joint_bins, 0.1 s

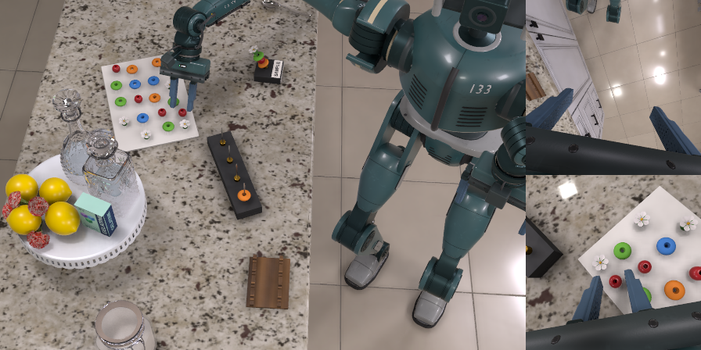R joints 108 112 -103 100 -81 69 -31, 346 -571 47, 47 15 -87, 30 -95 0, 32. L joints 135 35 -98 77 -57 115 -133, 434 207 353, 0 0 -100, 0 100 0, 110. Torso joints 378. Base. Camera 1266 259 1526, -48 -31 -83, -55 84 0

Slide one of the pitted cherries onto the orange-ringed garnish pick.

127 128 125 128 128 125 127 75 128 128 128 128 128 128 128 255 127 128 128 128
